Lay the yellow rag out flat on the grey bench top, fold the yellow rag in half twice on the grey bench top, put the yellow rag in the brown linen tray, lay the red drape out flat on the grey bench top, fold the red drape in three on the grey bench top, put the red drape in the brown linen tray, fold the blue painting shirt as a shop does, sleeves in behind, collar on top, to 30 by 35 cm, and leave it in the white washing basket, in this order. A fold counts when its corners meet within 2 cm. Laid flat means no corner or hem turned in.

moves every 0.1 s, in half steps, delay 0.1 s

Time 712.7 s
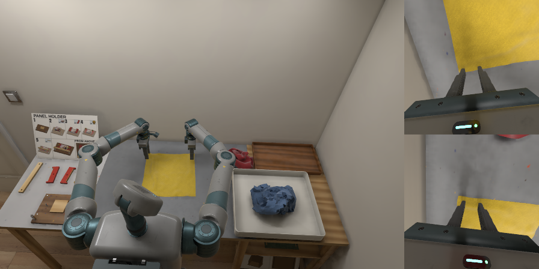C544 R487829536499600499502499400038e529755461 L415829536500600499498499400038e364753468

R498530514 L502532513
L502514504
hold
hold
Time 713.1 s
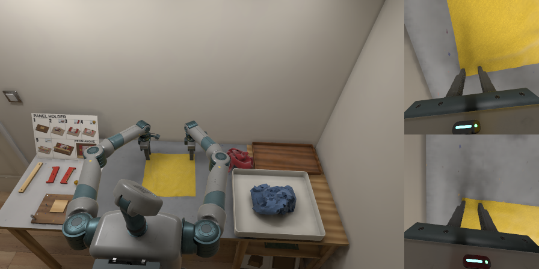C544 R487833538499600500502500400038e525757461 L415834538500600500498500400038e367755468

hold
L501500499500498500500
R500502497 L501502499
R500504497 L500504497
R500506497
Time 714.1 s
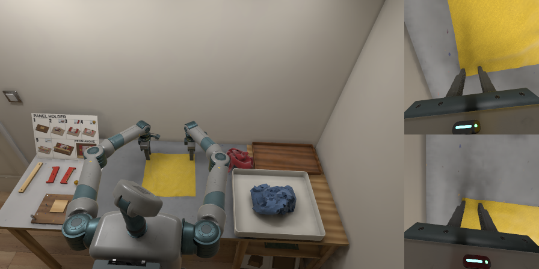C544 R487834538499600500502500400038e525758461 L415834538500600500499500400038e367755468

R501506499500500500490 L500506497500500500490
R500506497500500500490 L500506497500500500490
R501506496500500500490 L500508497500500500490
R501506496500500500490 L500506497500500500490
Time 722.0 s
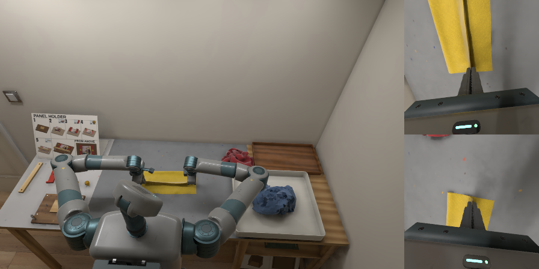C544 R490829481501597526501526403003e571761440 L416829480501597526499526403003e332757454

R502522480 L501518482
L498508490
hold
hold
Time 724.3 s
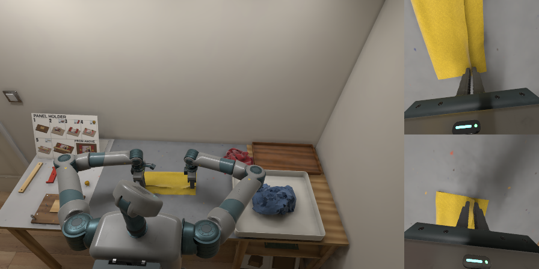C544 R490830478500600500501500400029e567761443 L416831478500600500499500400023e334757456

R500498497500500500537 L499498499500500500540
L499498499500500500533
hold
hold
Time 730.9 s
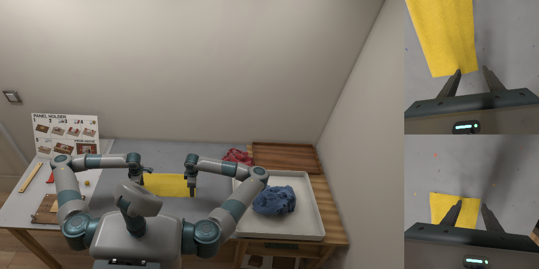C544 R490828468500600500496500400045e571760441 L415828469500600500499500400051e331755454

R500490568 L505488566
R501486582 L505488578
R501484588500498500500 L505490583
R502484591501496499500 L504488585
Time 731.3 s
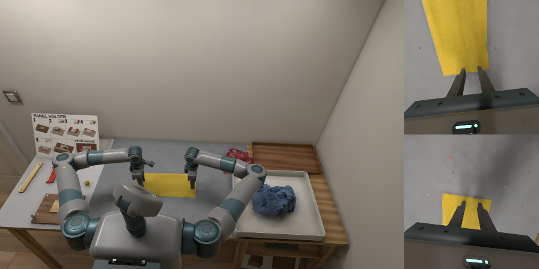C544 R491826479500600499497499400036e568758443 L416826480500600499499499400036e334754456

R500486586 L505486583
R501488571 L503486568
R501490550 L502490548
R503492527 L503492527
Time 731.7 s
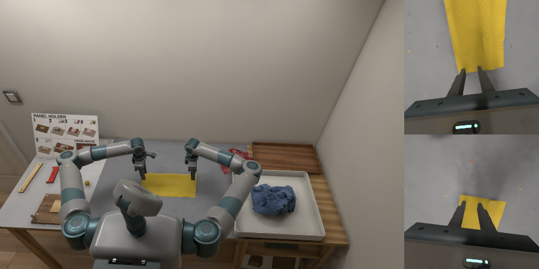C544 R491824493500600499498499400036e562756448 L416825494500600499499499400036e339753459

hold
L500496503
hold
L499500499500502500500
hold
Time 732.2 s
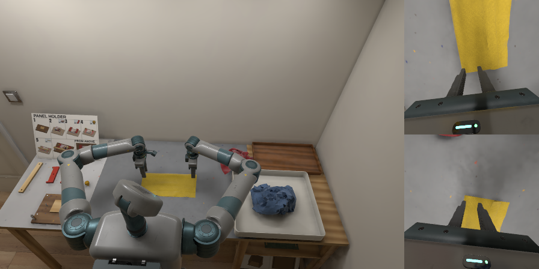C544 R491824495501600500498500400036e562756448 L417824495500600500499500400036e340753459

hold
L500498497
R500500500500500500490 L500500500500500500490
R502504504 L499504504
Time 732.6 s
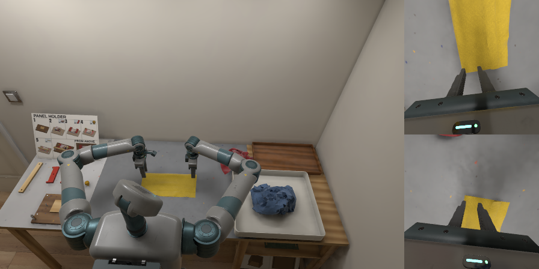C544 R491824495501600500498500400032e562756448 L416824495500600499498499400035e340753459

R502512507 L496512510
R503524508501500501500 L495522514501498501500
R503532508501502501500 L494528516
R500536506 L496534513
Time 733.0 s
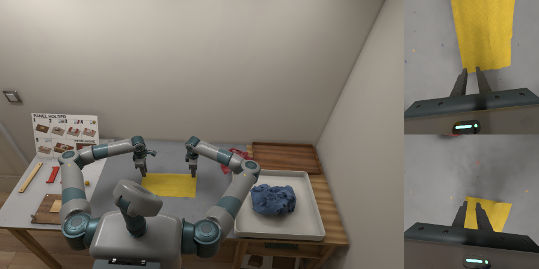C544 R492827497500600500498500400026e561758448 L416827497500600500499500400026e340754459

R499532504 L498532509
R499524501 L497526503501500499500
R500514500 L497514500
R500508497 L499506499
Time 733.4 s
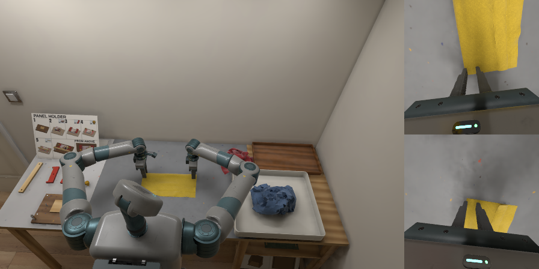C544 R492832497500600500497500400026e561760448 L415832499500600500499500400026e341756459

R500502497
hold
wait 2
R499500499 L500502497
R499504499 L500504497
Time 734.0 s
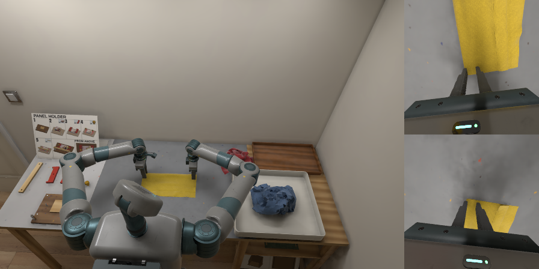C544 R492832497500600500497500400026e561760448 L415832499500600500499500400026e340757459

R500508497 L500508497
R501508499 L499508499
R501508499 L500508500
R501510499 L500510500
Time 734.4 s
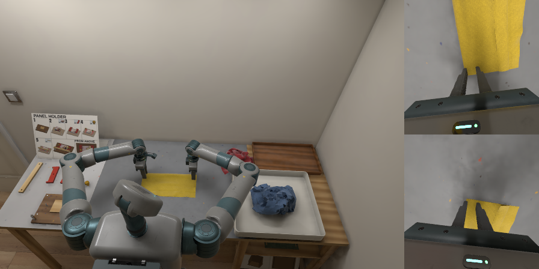C544 R491833497500600500497500400026e560761448 L415833499500600500499500400026e340757459

hold
hold
R501508499499500501500
R501508499496500502500 L499508499497500500500
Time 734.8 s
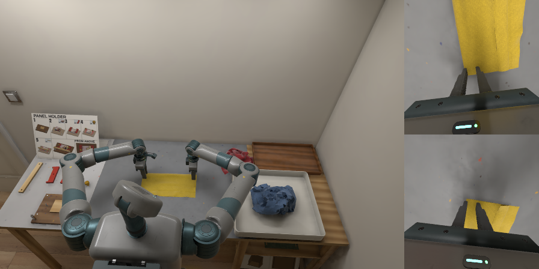C544 R491833497500600500497500400026e560761448 L415833499500600500499500400026e341758459

R501506499494500500500 L499506499
R501506499494500500500 L500506500497500500500
hold
hold
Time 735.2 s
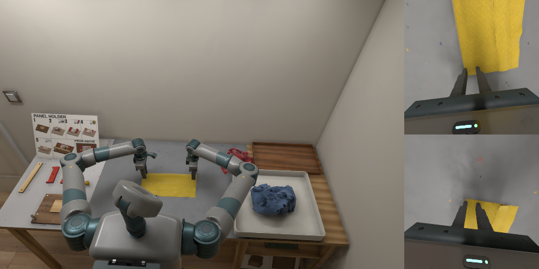C544 R491833497499600497498497400026e559761448 L415833499500600498499498400026e341758459

hold
L500504497
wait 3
R501506499500500500490 L499504499499500501490
R501504499500500500490 L499506499499500501490
R501506499500500500491 L500506497500500500490
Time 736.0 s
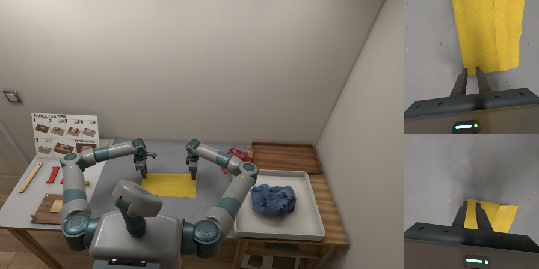C544 R491833497499600497498497400017e559761448 L415833499500600498499498400017e341757459

R500506497500500500492 L500506497500500500492
R500506497500500500495 L500506497500500500495
hold
R500504497500500500495
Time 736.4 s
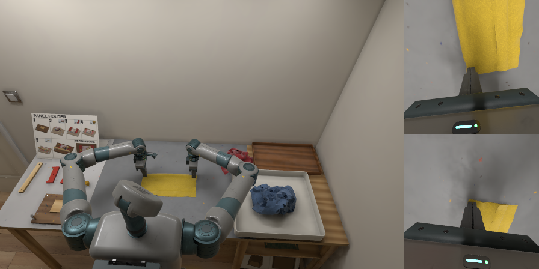C544 R491833498499600497498497400002e559761448 L415833499500600499499499400000e341758459

R500506497
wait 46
R501500496 L500500494
R503494494501500499500 L501494493
R504488493 L501488493
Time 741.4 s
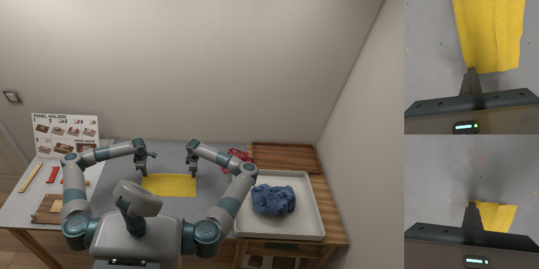C544 R491833497499600497498497400000e560761448 L415833499500600499499499400000e341757459

R504482493504502498500 L500484492503498500500
L500484494
R501488496 L500490494
R500498497 L500498497500500500500
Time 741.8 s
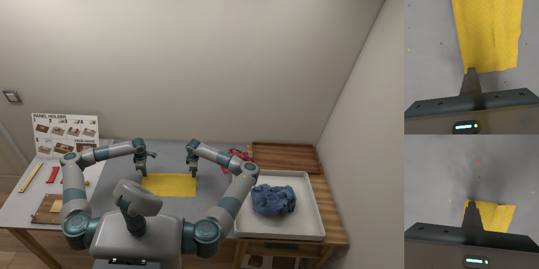C544 R492831497500600499497499400000e561760448 L415832498500600499499499400000e340757459

hold
hold
hold
hold
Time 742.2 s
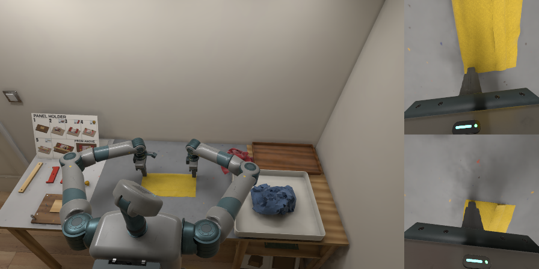C544 R492831497500600499497499400000e561760447 L415832498500600499499499400000e340757459

R500494492500500500540 L500494494500500500540
R499490486500500500540 L501490490501500499540
R499486483501498501540 L501486487501500499526
R498486482501498501512 L501488487
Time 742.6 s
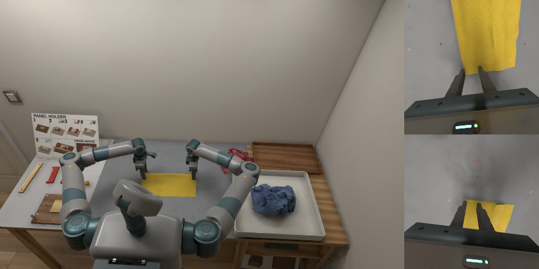C544 R492830495500600499497499400040e562759447 L415831497500600500499500400042e340756459

R499490486 L501490490
R500494492
hold
hold
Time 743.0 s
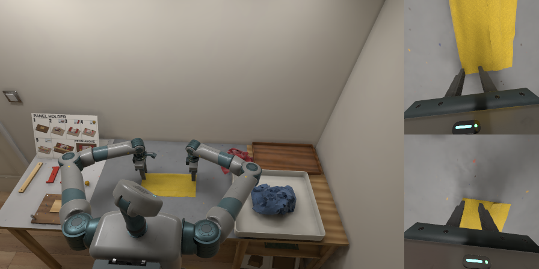C544 R492829494500600500498500400042e563759447 L416830496501600500499500400042e339756458

R501504496 L498504496501502501500
R503510494500502500500 L498510493
R501516493 L500516492
R501518493 L501516493
L501512493
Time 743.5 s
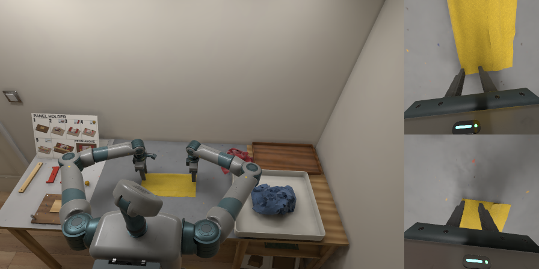C544 R492831493500600500497500400042e563760446 L415831495500600500498500400042e339757458

hold
hold
hold
hold
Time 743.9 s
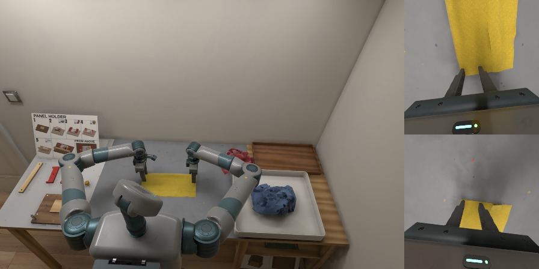C544 R492832493500600500497500400042e563761446 L416833495500600500498500400042e339757458

R501502499 L499500499
R501504499 L500504500
R501506499 L500506500
R499506499 L501508499
R499508499 L500508497
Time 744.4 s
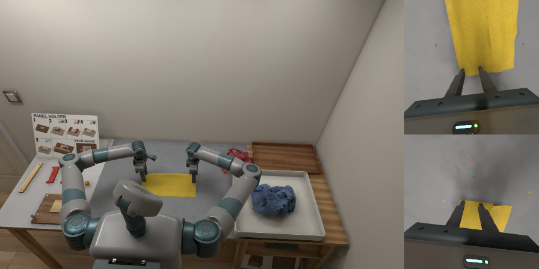C544 R492833493500600500497500400042e563761446 L416833495500600500498500400042e339758458

R499510499
hold
hold
hold
hold
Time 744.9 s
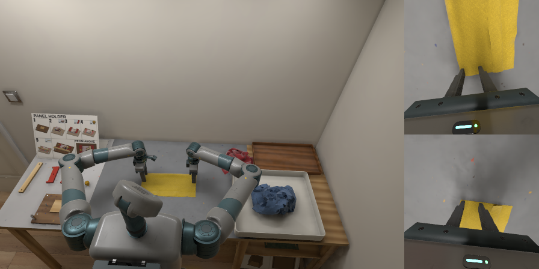C544 R492833493500600500497500400042e563761446 L415833495500600500498500400042e339758458

R499508499 L501506499499500501500
R499506499 L500506497497500500500
hold
hold
R500504497
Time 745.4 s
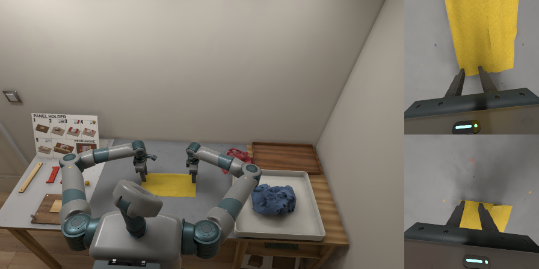C544 R492833493500600500497500400042e563761446 L415833495500600499498499400042e340758458

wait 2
R499504499500500500490 L500504497499500501490
R499506499500500500490 L500506497499500501490
R499506499500500500490 L500506497500500500490
R501506499500500500490 L500504497500500500490
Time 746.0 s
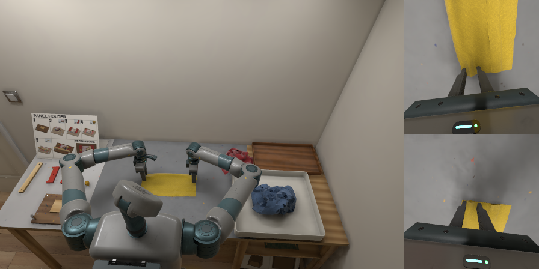C544 R492833493500600500497500400033e563761446 L416833495499600499499499400023e340758458

R501506499500500500490 L500506497500500500490
R501504499500500500490 L500506497500500500490
R501506499500500500492 L499506499500500500493
R501506499500500500493 L499506499500500500493
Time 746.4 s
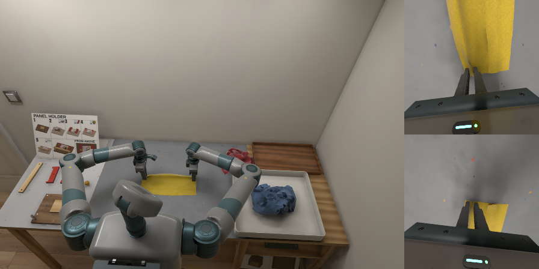C544 R492833493500600500497500400014e563761446 L416833495500600499499499400013e340758458

hold
hold
hold
hold
hold
hold
hold
hold
hold
hold
hold
hold
hold
L500504497
hold
L500506497
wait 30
R503496494 L498492496
R502482491 L497478492
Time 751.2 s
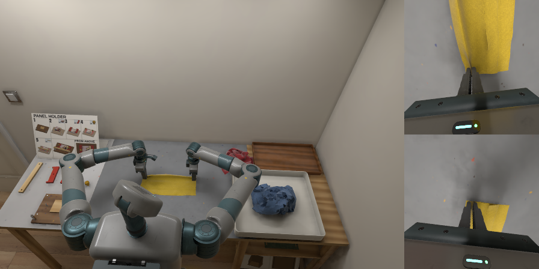C544 R492833493500600500497500400007e563761446 L416833495500600500499500400004e340758458

R502460486 L496456486500500500495
R500438479501500499500 L498436479
R498426466 L497426468
R498428455 L497426459
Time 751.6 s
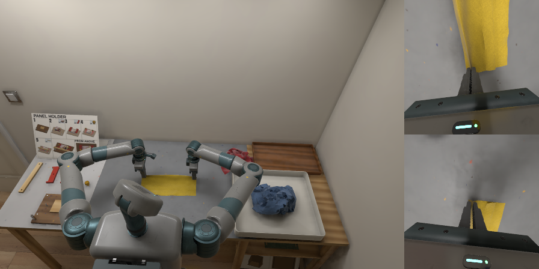C544 R492826490500600500497500400007e565758445 L415825492500600500499500400003e338754458

R499434448 L498432449
R500442441 L500436443
R498442439 L500440441
R497442438 L501442439
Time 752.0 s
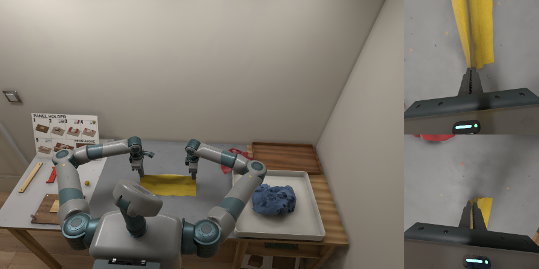C544 R492815482500600501497501400007e568753444 L415814484500600500499500400003e335749457

R497440438 L500444441
R497442438 L500448443
R498452449 L498456452
R495466461 L498466463
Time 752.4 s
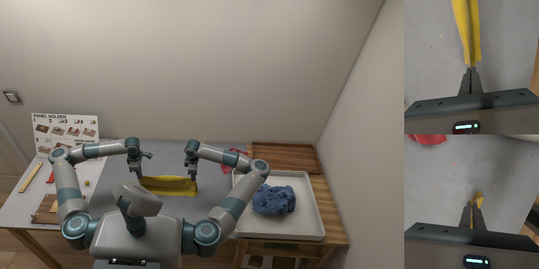C544 R491807473500600501497501400007e570749443 L415807476500600500499500400003e333745456

R498480479 L499480477
L499490489
R500496494
hold
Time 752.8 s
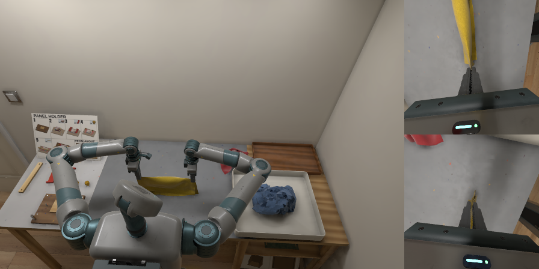C544 R491804470500600500497500400007e571747443 L415804473500600499499499400003e332743456

L500498497
hold
hold
hold
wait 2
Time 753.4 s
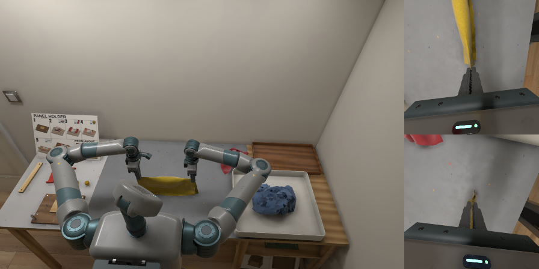C544 R491804470500600500497500400007e571747443 L415804473500600499499499400003e332743456

hold
hold
R506496497 L505496494
R514496496 L512492487
R522500496 L522494482501500499500
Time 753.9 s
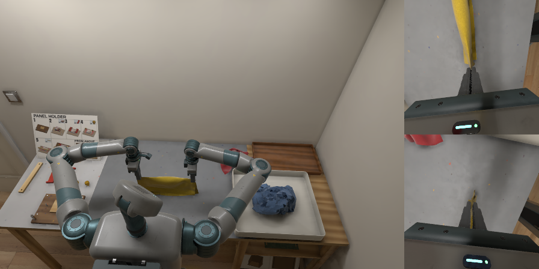C544 R491804469500600500497500400007e571747443 L415804472500600499499499400003e332743456

R528506499499500501500 L529500483
R523522507 L525518493
R514536518 L516536506
R506546529 L505544521e506522503
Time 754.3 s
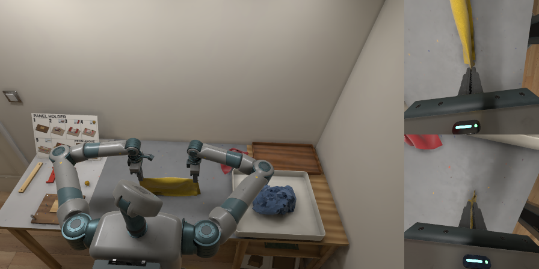C544 R495806470500600500497500400007e574749440 L419805470500600500499500400003e336744458

R502546537 L500542533
R501542541501500499500 L499536540
R499536543 L499534545
R499534543 L501532550
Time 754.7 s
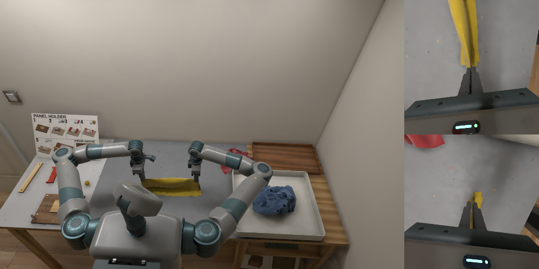C544 R496812475500600499497499400007e573752441 L419811475500600499499499400003e336747458

R501532544 L501534550
R501534544 L501536547
R498534544 L501538544503500500500
R496538540 L501542541
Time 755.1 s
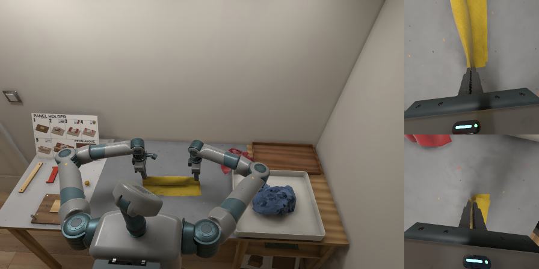C544 R496818483500600499497499400007e570755442 L420817483500600499499499400003e338750459

R496540537 L500544538
R497542536 L500546538
R497540536 L500544535
R499532528 L500538527
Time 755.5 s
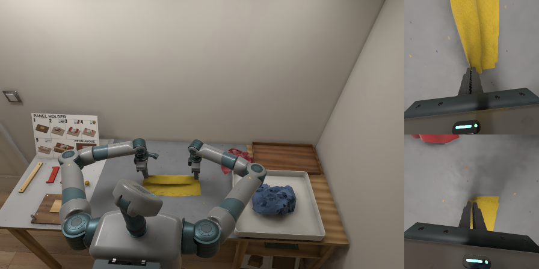C544 R496825489500600499497499400007e567758444 L420824490500600500499500400003e340754459

R500524521 L499528518
L500516508
R499504504
hold
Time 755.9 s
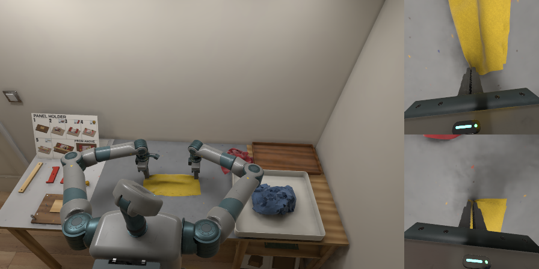C544 R495830494500600499497499400007e565760445 L420830494500600500499500400003e342757460

hold
hold
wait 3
R501500496499500501500 L498500496497500500500
R504504493496500502500 L498502493496500502500
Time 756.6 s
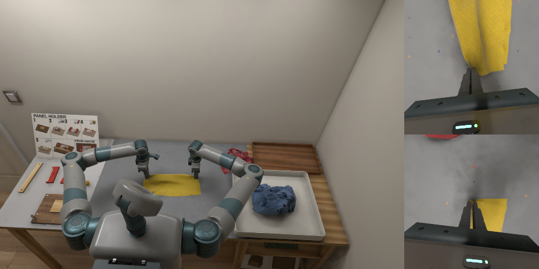C544 R495830494500600500497500400007e565760445 L420830494500600500499500400003e342757460

R505508488494500500500 L499508489493500502500
R505510486492500500500 L499512483492498500500
R505508488 L499512483
R502508491 L498508487
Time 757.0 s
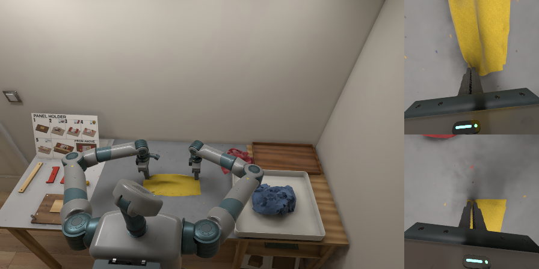C544 R496831492500600496497496400007e565761444 L420831492500600496499496400003e343758460

L498504493
hold
hold
hold
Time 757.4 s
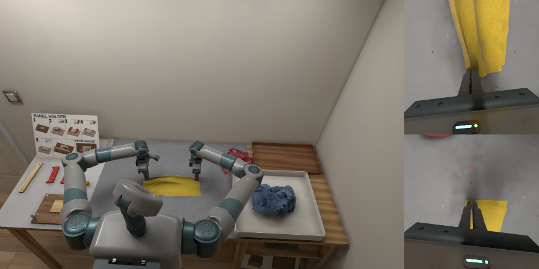C544 R496832492499600495497495400007e565762444 L420832491500600495499495400003e342758459

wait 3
R500500497 L500500497
R500502497 L500502497
hold
R500502497 L500502497
R501502499 L500502497
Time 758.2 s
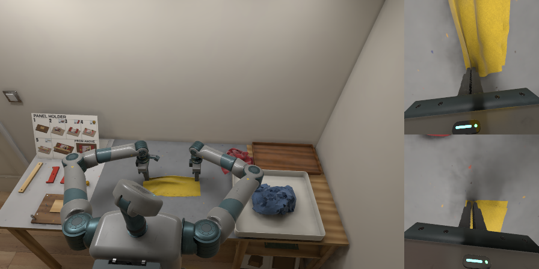C544 R496833492499600495497495400007e565762444 L420833491500600495500495400003e342759459

R500504497 L500504497
R500504497
R500504497 L499504499
hold
hold
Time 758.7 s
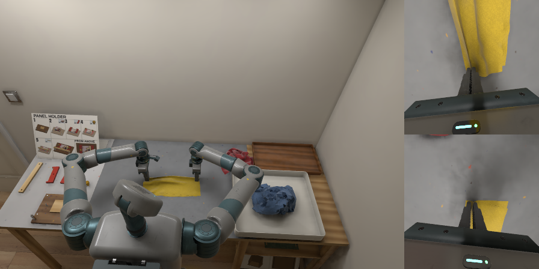C544 R496833492499600496497496400007e565762444 L420833491500600495499495400003e342759459

R500504500499500499535 L500502500499500501539
R502502504 L500502506
R500502508 L501502511
R502502513 L499502516
R501502514 L499504518
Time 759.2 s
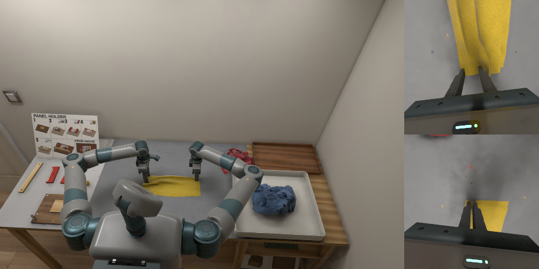C544 R496833492500600495497495400017e564762445 L420833492500600495500495400041e344759460

R499504516 L499504518
R499504516 L501504520
R501506517 L501502520
R502504515 L501502517
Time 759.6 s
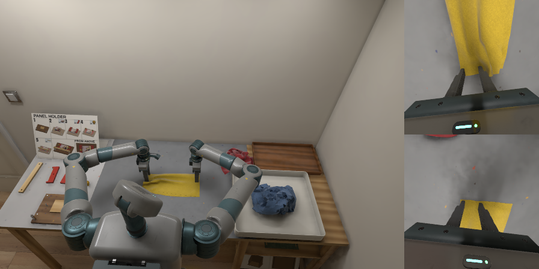C544 R497833495500600495497495400041e563762445 L420833495500600495500495400041e344759460

R501504514 L501502517
R501502511 L501502514
R501502511 L499502513
L500502508
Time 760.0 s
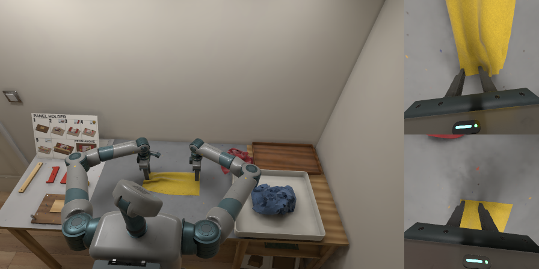C544 R497833497500600495497495400041e562762446 L420833498500600495500495400041e346758461

hold
hold
hold
hold
R499496499501500501500 L501494499501502499500
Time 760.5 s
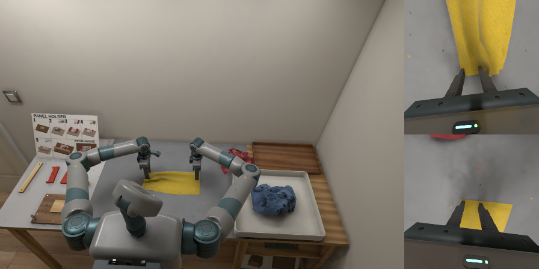C544 R497833498500600495497495400041e562762447 L420833499500600495500495400041e346758461

R500488497 L501486499503502500500
R500474497504500501500 L500470497506502500500
R500462497507500501500 L500458494508500500500
R500462497508500500500 L498458493
